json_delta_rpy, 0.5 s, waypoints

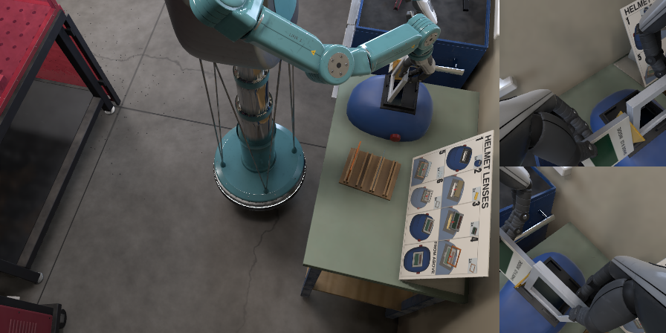R 488 -18 1123, -42 3 -91, 91 6 -41, 0, tips 16 40 123, 21 52 125, 4 52 125. L 493 138 1105, -31 -29 -90, -95 8 30, 2, tips 15 -37 124, 20 -54 125, 5 -54 124. Base. Camera 281 -877 2244, -15 38 -91, 97 24 -6

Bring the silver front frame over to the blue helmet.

{"right": {"position": {"x": -4.1, "y": -1.5, "z": -1.5}, "rotation": {"roll": 0.2, "pitch": -0.1, "yaw": -0.3}, "thumb": {"thumb_x": 4.5, "thumb_y": 35.1, "thumb_z": -20.1}, "index": {"index_x": -2.2, "index_y": -25.0, "index_z": -14.0}, "middle": {"middle_x": 0.3, "middle_y": -9.7, "middle_z": -4.8}}, "left": {"position": {"x": -3.4, "y": -2.1, "z": -1.6}, "rotation": {"roll": -0.3, "pitch": 0.1, "yaw": -0.5}, "grip": 0.00, "thumb": {"thumb_x": 6.5, "thumb_y": -38.9, "thumb_z": -21.0}, "index": {"index_x": -0.9, "index_y": 24.9, "index_z": -13.8}, "middle": {"middle_x": 0.3, "middle_y": 12.6, "middle_z": -7.2}}, "base": {"forward": -0.2, "left": -0.5, "turn_left": 0.0}}
